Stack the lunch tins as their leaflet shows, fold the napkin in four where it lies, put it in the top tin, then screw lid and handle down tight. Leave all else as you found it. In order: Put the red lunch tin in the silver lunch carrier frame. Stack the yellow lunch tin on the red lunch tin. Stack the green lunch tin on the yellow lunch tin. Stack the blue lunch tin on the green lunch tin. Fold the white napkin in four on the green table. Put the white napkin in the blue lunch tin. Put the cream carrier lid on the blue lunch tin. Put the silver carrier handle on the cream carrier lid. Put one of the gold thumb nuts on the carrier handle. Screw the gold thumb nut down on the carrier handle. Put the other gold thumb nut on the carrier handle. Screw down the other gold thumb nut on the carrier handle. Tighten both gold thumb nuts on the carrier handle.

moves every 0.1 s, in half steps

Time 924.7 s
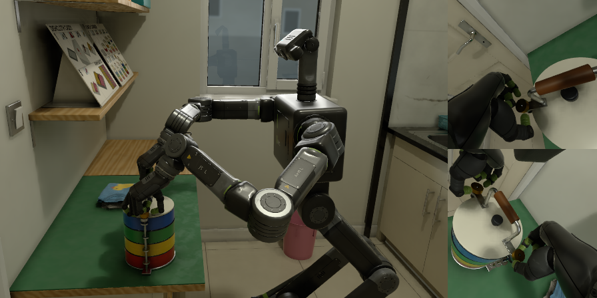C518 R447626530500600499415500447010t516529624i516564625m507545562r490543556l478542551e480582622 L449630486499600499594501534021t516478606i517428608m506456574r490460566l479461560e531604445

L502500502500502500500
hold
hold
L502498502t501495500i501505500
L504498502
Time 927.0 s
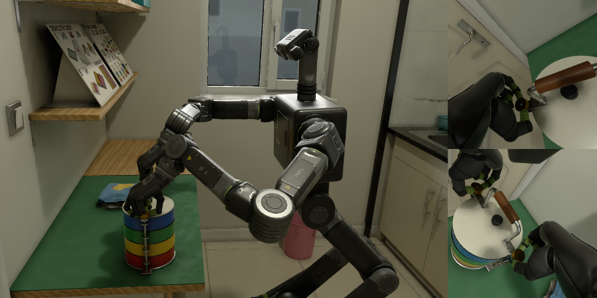C518 R447626530500600499415500447010t516529624i516564625m507545562r490543556l478542551e480582622 L450630486500600500594501533010t517471606i519436608m506456564r491459557l479460552e531604445

L502498502500510500500
L500498502500512502500
L500498500498514502500t501492496i501511495r500499499l500499499
L500498500500514500500t501493497i501509496
L500498500500512500500t500495498i500508497r500498499
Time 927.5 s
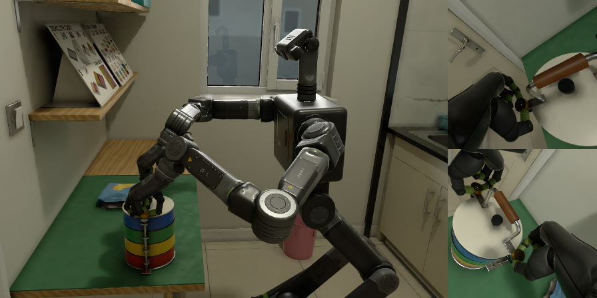C518 R447626530500600499415500447010t516530624i516564626m507545562r490543556l478542551e480582622 L450630486500600500597500522011t518471606i518436608m506455562r490458556l478458551e533604443

Lt500493497i501509496
Lt500492496i502510495
Lt500490495i502512494
Lt500489495i503513493
Lt500488495i503514493
L500498500500504500500
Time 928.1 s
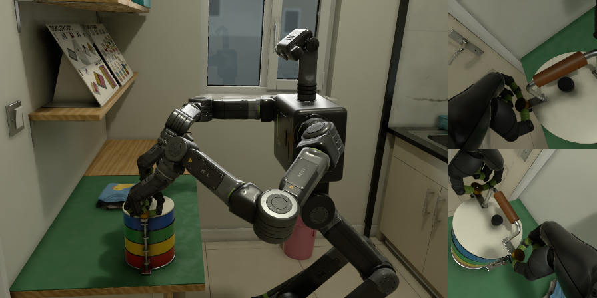C518 R447626530500600499415500447010t516530624i516564626m507545562r490543556l478542551e480582622 L450630486499600500598501520010t519471606i520437608m506455562r490457555l478458551e533604443

L500498502500508500500
L500500502500512500500t499488494
L500500502500514502500
L500500502500514502500
L500500502500512500500
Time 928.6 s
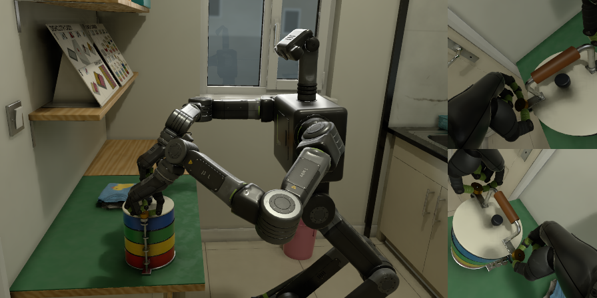C518 R447626530500600499415500447010t516530624i516564626m507545562r490543556l478542551e480582622 L450630486499600500599501511010t519471606i520437608m506455562r490457555l478458551e535603442

L500500502500510500500
hold
hold
L500500500498506500500
L500500500498510500500
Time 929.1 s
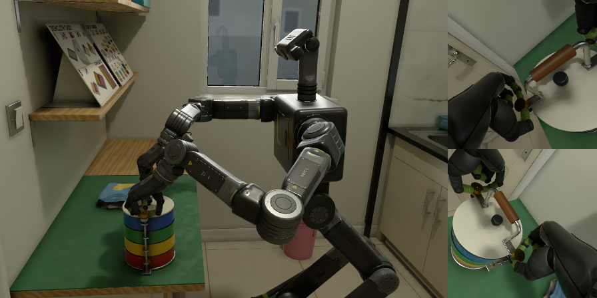C518 R447626530500600499415500447010t516530624i516564626m507545562r490543556l478542551e480582622 L450630486499600500600501504010t520471606i520437608m506455562r490457555l478458551e535603442

L500500500500512500500
L500500502500514500500
L502500500500514500500
L502500500500514502500
hold
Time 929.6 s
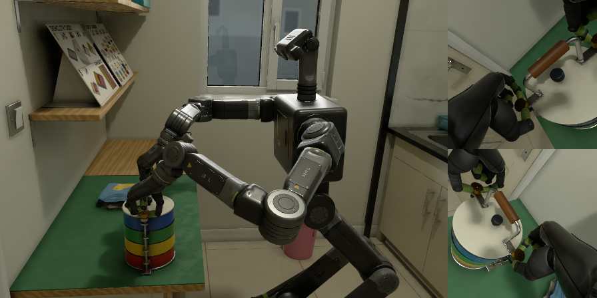C518 R447626530500600499415500447010t516530624i516564626m507545562r490543556l478542551e480582622 L449630486499600500600501493009t520470606i520437608m506455562r490457555l478458551e537603441

hold
hold
L500500502500506500500e502492496
L500500502500510500500
L500500500500514500500
L502498500500514500500
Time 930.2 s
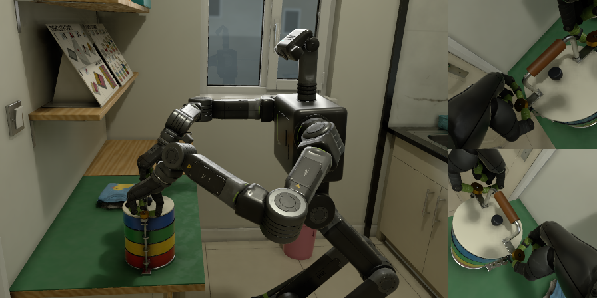C518 R447626530500600499415500447010t516530624i516564626m507545562r490543556l478542551e480582622 L449630486499600500599501487009t521470606i520437608m506455562r490457555l478458551e537601440

L502498500498514500500
L500500502498514500500
hold
hold
L502498502
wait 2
Lt498494498i500507497
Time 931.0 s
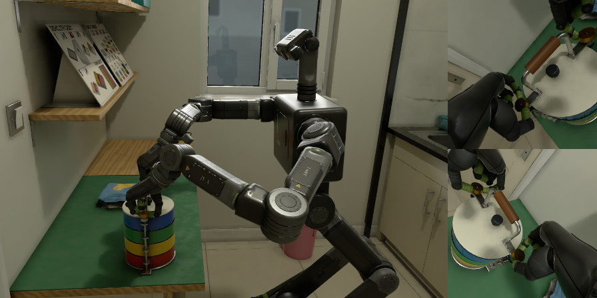C518 R447626530500600499415500447010t516530624i516564626m507545562r490543556l478542551e480582622 L449631486499600500598501479009t521470606i519437608m506455562r490457555l478458551e538601440

Lt500501500i500501500
Li500499500
Rt500511497 Lt500502500i501499500
Lt499502500i500498500
Lt499503500
Lt497509500i499491499m500501504r500502504l500502503
Lt497508500i498491499m500501506
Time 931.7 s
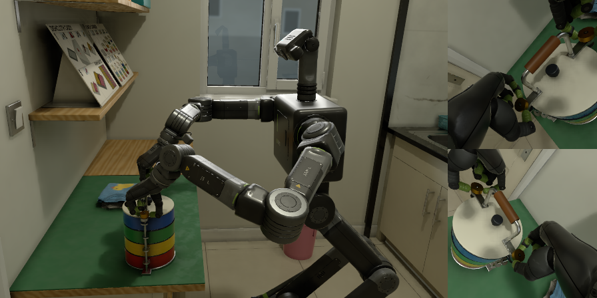C518 R447626530500600499415500447010t516530624i516564626m507545562r490543556l478542551e480582622 L449631486499600500598501479017t520476606i519432608m506456563r490457556l478458551e538601440

Lt497505500i498493499m500500506r500502507l501502506
Lt498501500i498498500m500500506r500500504l501500504
Lm500500506r500500504l501500502
Lt499500500l500500502
R502496504 L502496502502498500500r500500502
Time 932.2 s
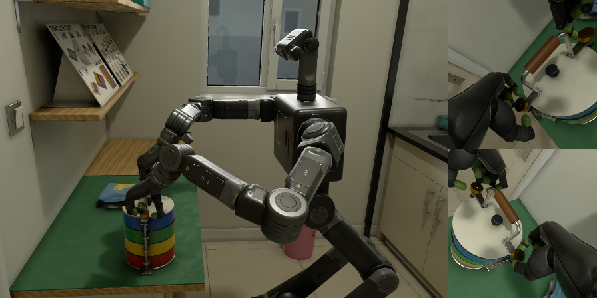C518 R447626530500600499415500447010t516530624i516564626m507545562r490543556l478542551e480582622 L449631486499600500598501479025t517481606i517425608m506456573r490459564l479460557e538601440

L502492502504496498500r500500502l500500502
R500496502 L502486500510494499500
R502494502 L502478498516488498500r500501501
L503476494522484499500l500501501
R502494500 L503474492527484497500
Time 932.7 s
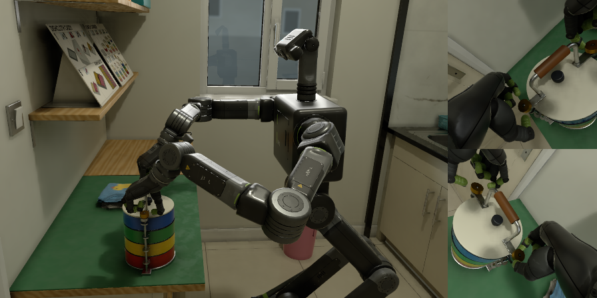C518 R447626530500600500415500447010t516530624i516564626m507545562r490543556l478542551e480582622 L449627485500599511599502487025t516481606i517425608m506456574r490460566l479461559e539601439

L503478490529484497500
L505478489530484500500
L506482487530484500500
L504482484532486502500
L504486486532486502500
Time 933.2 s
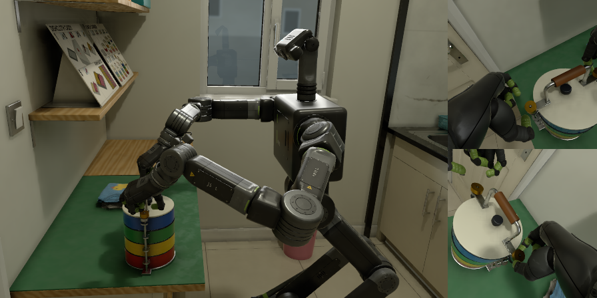C518 R447626530500600500415500447010t515530624i516564626m507545562r490543556l478542551e480582622 L450622483498593537600502501025t516481606i517425608m506456574r490460566l478461560e545601436

L506488487532486502500
L507490489530486502500
L507494489530484502500
L507498493530484504500
L507504495530484504500
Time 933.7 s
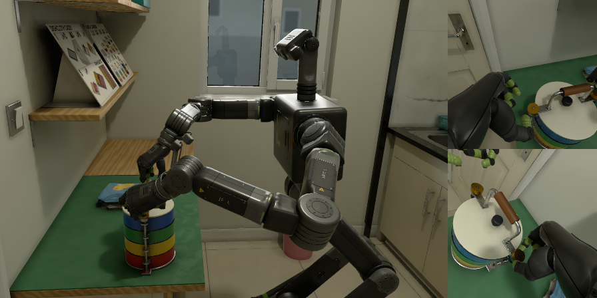C518 R447626530500600500415500447010t515530624i516564626m507545562r490543556l478542551e480582622 L451620480491581558599502514025t516481606i517425608m506456574r490460566l478461560e554601434

L507506495528482505500
L506508497526482505500
L506508501520486504500
L506506503516492504500
L504502502508494501500
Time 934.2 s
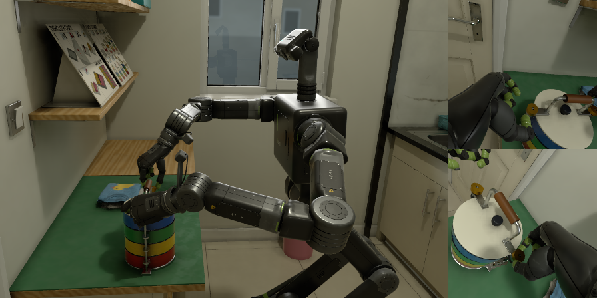C518 R447626530500600500415500447010t515530624i516564626m507545562r490543556l478542551e480582622 L451622480478565573596501528025t516481606i517425608m506456574r490460566l478461560e561602432

L504498502502498500500
Rt501510497i500491497 L502498502
hold
L502498502
hold
hold
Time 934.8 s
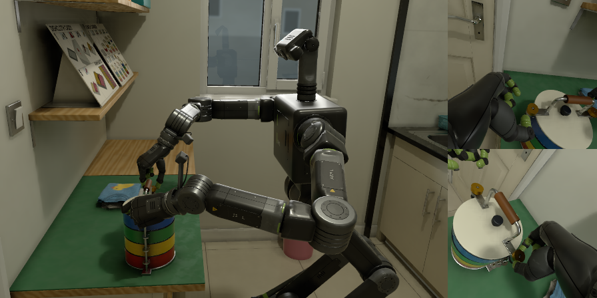C518 R447626530500600500415500447010t515529624i515564625m507545562r490543556l478542551e480582622 L451622480477564573596501529025t516481606i517425608m506456574r490460566l478461560e562602432

hold
L503496504
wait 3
Lt500500501i499499502
Lt501504508i498493510
Lt503514516i498481516
Lt499525515i499476513
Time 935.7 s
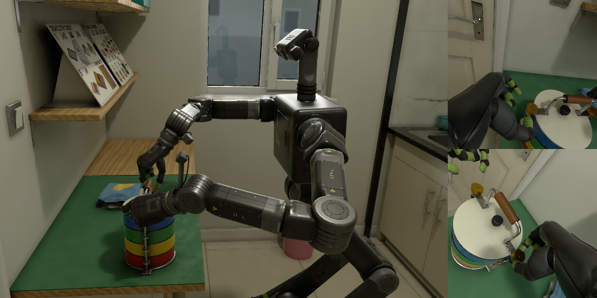C518 R447626530500600500415500447010t515529624i515564625m507545562r490543556l478542551e480582622 L452622480477564573596501529035t518486615i514416619m506456574r490460566l478461560e562602432

Lt499526508i501482506
Lt498517501i501490500
Lt499507499i501495499
hold
Lt499501500
Lt499495501i500501500
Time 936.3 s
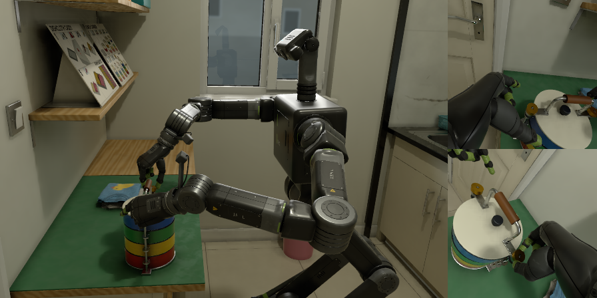C518 R447626530500600500415500447010t515529624i515564625m507545562r490543556l478542551e480582622 L452622480477564573596501529072t516512623i515394624m506456574r490460566l478461560e562602432

L502498504t499489501i499507502
Lt500487501i500511501
L501500506t500489501i500515501
L499502508i500512500
L499504510i500512500
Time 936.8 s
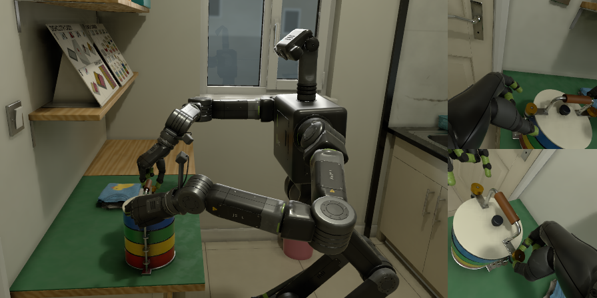C518 R447626530500600500415500447010t515529624i515564625m507545562r490543556l478542551e480582622 L451623481477564573596501529048t515496626i515411625m506456574r490460566l478461560e561602432

L499504512t500498498i500512500
L501504512t500493499i500512500
L499504512t500491499i500505500
L499506510t500490500i500505500
L499506510t500489500i500504500
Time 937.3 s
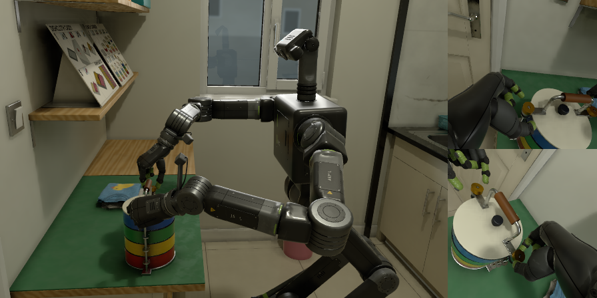C518 R447626530500600500415500447010t515529624i515564625m507545562r490543556l478542551e480582622 L450625483477564573596501529032t515487624i515424625m506456574r490460566l478461560e560604433

L499508512t500496500i500507499
L499506512i500502500
L499504510t500497500
L499500506500500500500t500492499i500506499m500500499l501500499
L499500506t500499500i500499500m500500501l501500500
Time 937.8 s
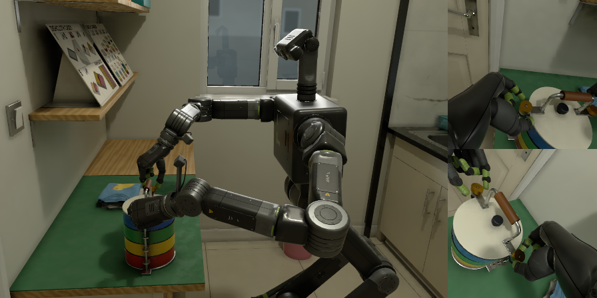C518 R447626530500600500415500447010t515529624i515564625m507545562r490543556l478542551e480582622 L450627485478564573596501529024t515481624i515428625m506456574r490460566l478461560e559605434

Lt500499500m500500501
Lm500500501
hold
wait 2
L504494500t500496500i500504500
L506494499t500495500
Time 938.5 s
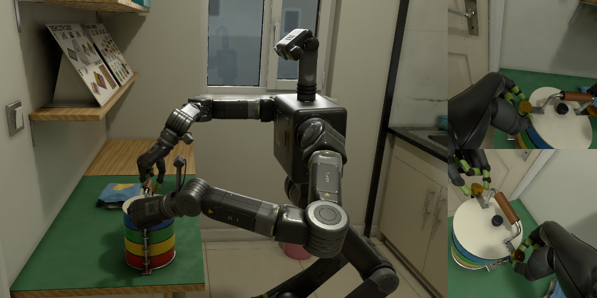C518 R447626530500600500415500447010t515529624i515564625m507545562r490543556l478542551e480582622 L450627485478564573596501529019t515477624i515429625m506456574r490460566l479461560e559605434

Li500504500
Lt500496500i500504500
Lt500497500i500504500
Lt500497500i500505500
Lt500499500i499500500
Lt500491497i501510497m500500499r500500499l500500499
Lt502481494i503520493m500500497r500500497l500500498
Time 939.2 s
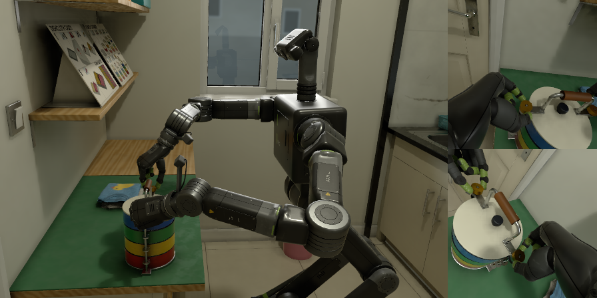C518 R447626530500600500415500447010t515529624i515564625m507545562r490543556l478542551e480582622 L450627485478564573596501529010t515471624i515435625m506456574r490460565l479461559e559605433

Lt503473490i505527489l500500497
Lm500500497r500500497
Lt502477492i501524491m500500497r500500497l501499497
Rt501512497i501492498 Lt504475490i494524489m500500497r500500497
L500500500500500500500t506477491i495518491m500500497r500500497l501499498
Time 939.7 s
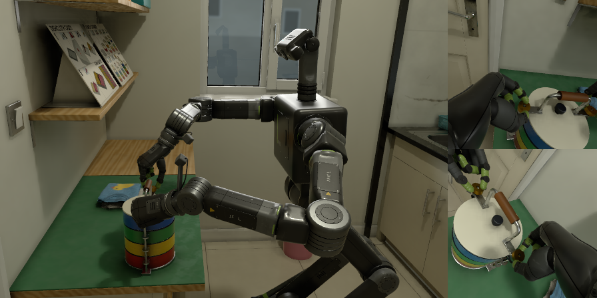C518 R447626530500600499415499447010t515530624i515564625m507545562r490543556l478542551e480582622 L450626485477564574596501528003t510467623i522442624m506456569r490460561l479460555e559605434

L500504498i498521490m500500497r500499497l500500498
Lm500500497l500500498
Lm500500497r500499498l500500498
L500498502500500500500
Lm500499498r499499498l500499499
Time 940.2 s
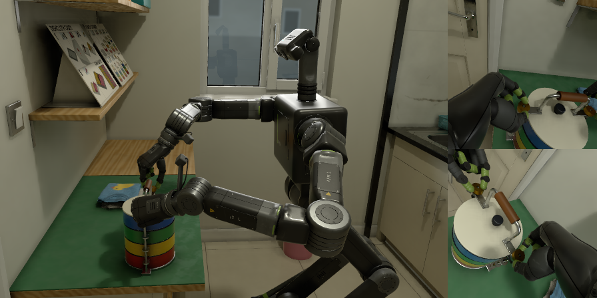C518 R447626530500600500415500447010t515530624i515564625m507545562r490543556l478542551e480582622 L450625485477563574596502528003t510467623i520441624m506456565r490459557l479460552e559605434

hold
hold
L502498502500500500500m500500499r500499499l500499499
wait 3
Lt506484495i499516493
Lt502495499i499505498
L500498502t500501500i500499500
Lt501501500i501498500
Lt501501500
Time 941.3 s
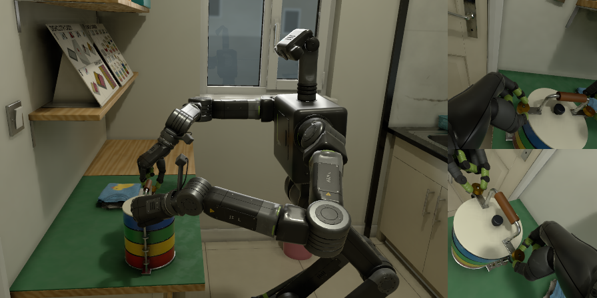C518 R447626530500600500415500447010t515530624i515564625m507545562r490543556l478542551e480582622 L450625485477563574596502528006t508469623i520441624m506455563r490457556l478458551e559605434

Lt502502500i501496501
Lt503507500i500491501m500501502r500501502l500501501
Lt505508501i498488502m500501506r500501504l500501503
Lt504505501i497487501m500502507r500503505l501502506
Lt503502501i496495500m500501507r500501506
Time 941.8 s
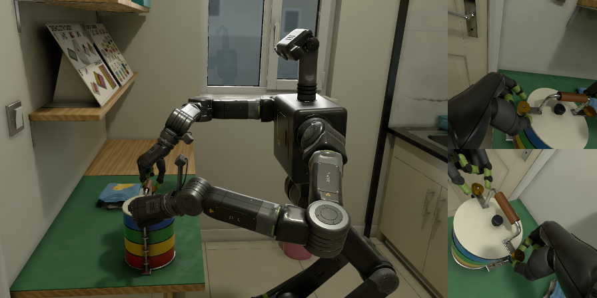C518 R447626530500600500415500447010t515530624i515564625m507545562r490543556l478542551e480582622 L450625485477563574596502528020t513477624i518427626m506457569r490460560l479460555e559605434

Rt500510497 Li497501500m500500505l500501502
Li498503500m500499504r500499503l500500502
L502498502i499502500r500500502
L500502500498500498500r500500502
L500506498l500500502
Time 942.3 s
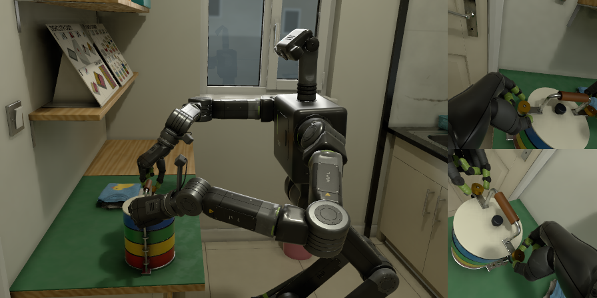C518 R447626530500600500415500447010t515529624i515564625m507545562r490543556l478542551e480582622 L450626485478563574596501528019t514477624i515429625m506457574r490460565l479461558e559605434

L498506500t501500500r500500501
hold
L502498504500498500500
L502496502
hold
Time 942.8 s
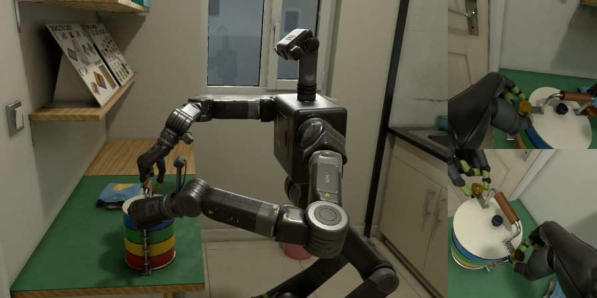C518 R447626530500600500415500447010t515529624i515564625m507545562r490543556l478542551e480582622 L450627485477564574596501529019t515477624i515430625m506457574r490460566l478461559e559605434

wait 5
L502498500
hold
hold
hold
Lt500497500i500503500
L504500502t500496500i500505500
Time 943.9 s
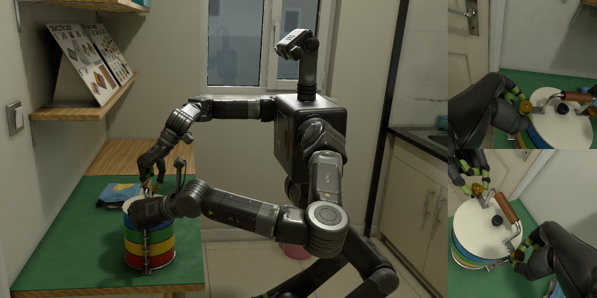C518 R447626530500600500415500447010t515529624i515564625m507545562r490543556l478542551e480582622 L449627485477564574596501529017t515476624i515431625m506457574r490460566l478461559e559605434

Lt500496500
Lt500496500i500505500
Lt500496500i500505500
Lt500499500i499500500
Lt500494499i501508498m500500499
Lt501487496i502515495m500500497r500500497l501500497
Lt502481494i504521493
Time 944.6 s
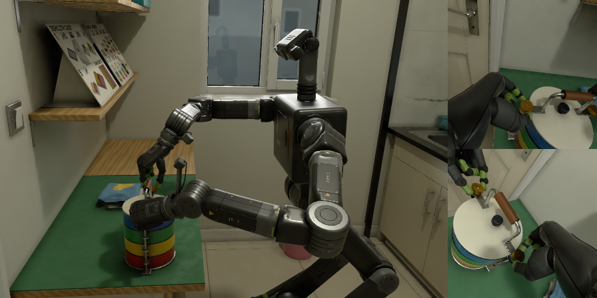C518 R447626530500600500415500447010t515529624i515564625m507545562r490543556l478542551e480582622 L450627484477564574596501529010t515471624i515436625m507456572r490460564l479461558e559605434

Lm500500497r500500497
L502496504t502481494i503520493m500500497r500500497l501500498
Lm500500497l501500498
Lm500500497r500500497l500500498
Lm500500497r500500497l500500498
hold
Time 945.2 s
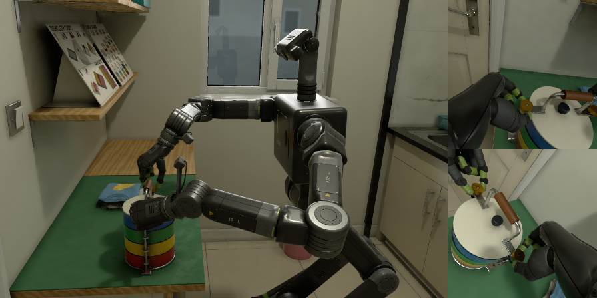C518 R447626530500600500415500447010t515529624i515564625m507545562r490543556l478542551e480582622 L450627484477564574596501529009t515471624i515436625m507456567r490460559l479461554e559605434

L502498504500502500500m500500497r500499497l500499498
L500498502500506500500
L500496502500510500500
L498496504500512500500t503484495i503517494m500499498r499499499l500499499
L498498504500512500500t502490498i502511497
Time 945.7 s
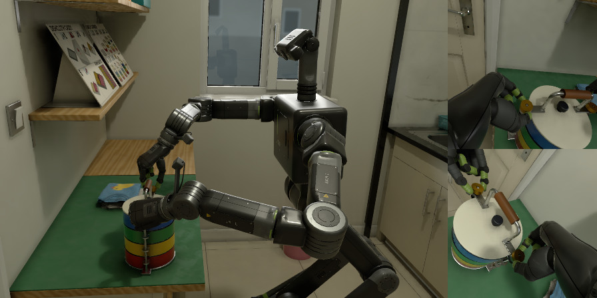C518 R447626530500600500415500447010t515529624i515564625m507545562r490543556l478542551e480582622 L449627485482564575597501523010t515471624i515436625m507456564r490459557l479459552e558607434

L498498502500512500500t502489497i502512497r500499499l500499499
L500496502498512500500t501486496i502513496r500498499
L500496502498512500500t501483495i502515495
L500496502500512500500
L500498502500512500500t501482495i502516495
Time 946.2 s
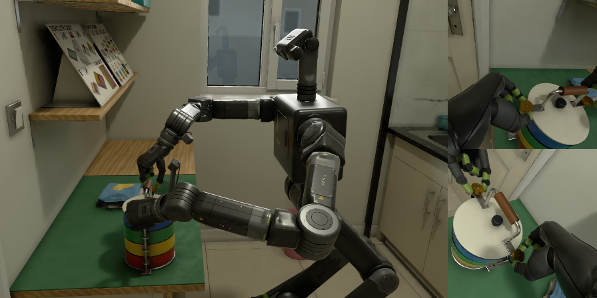C518 R447626530500600500415500447010t515529624i515564625m507545562r490543556l478542551e480582622 L449627485490564576599500512010t516472624i515437625m507455563r490457556l478458551e554609436

L500498502500512500500
L500498502500510500500i503516495
L500498502500508500500
Lt501481494
Li503517495
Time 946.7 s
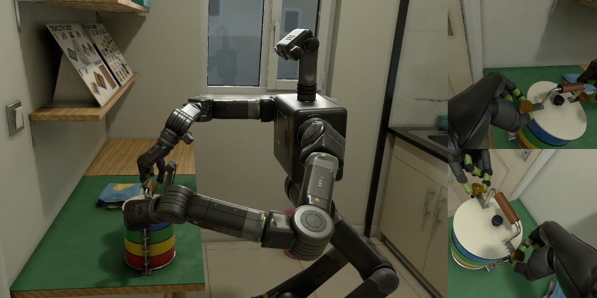C518 R447626530500600500415500447010t515529624i515564625m507545562r490543556l478542551e480582622 L449628485496564577600500504010t516471624i516438625m507455563r490457556l478458551e552610437

Lt500480494
Li502517494
hold
Lt500479493i502518493
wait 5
L502498500
hold
hold
Lt500489497i501509497
Lt499500500i500501500
Lt500501500i500499500
Lt500502500i500499500
L502498502t500502500i500498500
Lt500502500i500498500
